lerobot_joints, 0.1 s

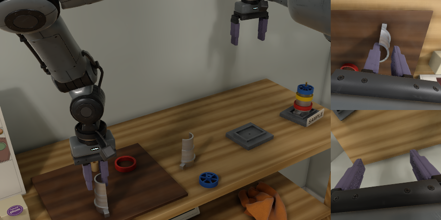R joints 36 -5 -2 68 -11 -105 16, 619 -170 1070, 0 0 -100, 0 100 0, 94. L joints 62 76 -111 102 -43 -16 107, 298 455 915, 0 0 -100, 7 100 0, 25. Torso joints 786. Base. Camera -509 631 1549, 80 -35 -48, -41 -91 -1
{"right_j1.pos": 36.4, "right_j2.pos": -5.4, "right_j3.pos": -2.3, "right_j4.pos": 68.2, "right_j5.pos": -11.4, "right_j6.pos": -105.2, "right_j7.pos": 16.0, "right_grip.pos": 100, "left_j1.pos": 62.2, "left_j2.pos": 75.5, "left_j3.pos": -111.4, "left_j4.pos": 102.0, "left_j5.pos": -43.2, "left_j6.pos": -15.6, "left_j7.pos": 107.4, "left_grip.pos": 27, "t1.pos": 786.1, "forward.pos": 0.0, "left.pos": 0.0, "turn_left.pos": 0.0}

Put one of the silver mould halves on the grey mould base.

{"right_j1.pos": 36.4, "right_j2.pos": -5.4, "right_j3.pos": -2.3, "right_j4.pos": 68.2, "right_j5.pos": -11.4, "right_j6.pos": -105.2, "right_j7.pos": 16.0, "right_grip.pos": 100, "left_j1.pos": 62.2, "left_j2.pos": 75.5, "left_j3.pos": -111.4, "left_j4.pos": 102.0, "left_j5.pos": -43.2, "left_j6.pos": -15.7, "left_j7.pos": 107.4, "left_grip.pos": 13, "t1.pos": 786.1, "forward.pos": -0.2, "left.pos": 0.2, "turn_left.pos": 0.0}
